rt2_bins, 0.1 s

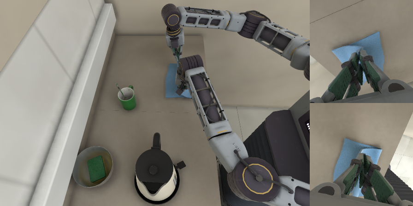R 565 -486 106, -19 1 -98, -98 3 19, 3. L 547 -301 89, 7 -34 -94, 99 -6 9, 6. Camera 603 253 810, 8 -53 -85, -100 -7 -5

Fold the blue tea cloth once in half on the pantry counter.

0 134 128 120 128 132 127 255 132 128 122 126 128 128 238
